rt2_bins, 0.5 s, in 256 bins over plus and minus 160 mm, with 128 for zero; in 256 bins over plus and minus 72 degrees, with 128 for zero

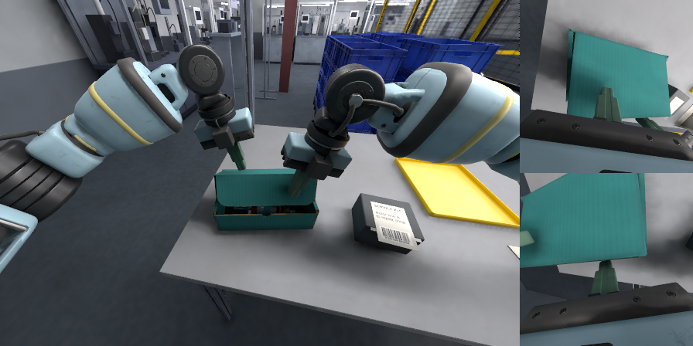R 483 -75 154, -1 26 -97, 2 -96 -26, 0. L 555 46 171, 1 -26 -97, 1 -97 26, 0. Base. Head 0 41. Camera 223 0 433, 75 0 -66, 0 -100 0

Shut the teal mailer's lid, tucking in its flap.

0 125 126 117 128 128 128 255 122 127 121 128 128 128 255 128 128 128 128 128
